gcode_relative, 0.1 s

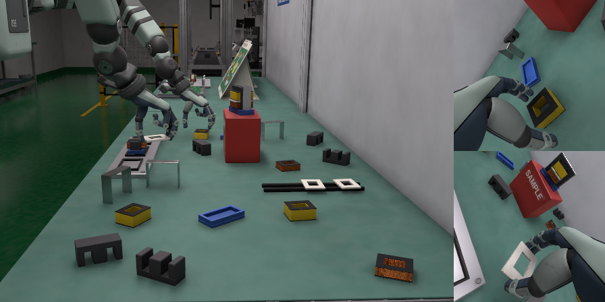R 455 -149 99, 0 0 -100, 93 38 0, 52, tips 13 7 105, 20 72 105, 5 72 105, -8 35 49. L 568 251 40, 0 0 -100, -99 16 0, 64, tips 13 0 104, 20 -77 105, 6 -77 105, -9 -34 56. Base. Camera 511 -1197 342, 10 96 -26, 99 -10 1

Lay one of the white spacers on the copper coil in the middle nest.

T1 G91 G1 X0.0 Y0.0 Z0.0 A0.0 B0.0 C0.0 S37.2
T2 G91 G1 X0.0 Y0.0 Z0.0 A0.0 B0.0 C0.0 S64.9
M100 (base) -1.3 9.5 -1.0
